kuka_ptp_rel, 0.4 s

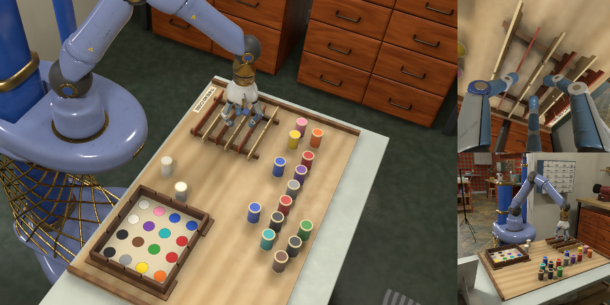R joints -28 27 1 103 0 50 -151, 458 221 75, 0 0 -100, -100 -1 0, 44, tips 0 -37 147, 23 13 147, -23 13 147. Torso joints 466. Base. Camera 849 -806 1172, -25 61 -75, 90 43 6

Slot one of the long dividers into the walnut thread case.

PTP_REL {A1 0.01, A2 0.03, A3 0.00, A4 0.04, A5 0.00, A6 -0.07, A7 -0.01}
GRIP(23.2)
SET_thumb({thumb_x 0.0, thumb_y 9.4, thumb_z -2.1})
SET_index({index_x -9.9, index_y -6.1, index_z -4.6})
SET_middle({middle_x 9.3, middle_y -5.3, middle_z -4.1})
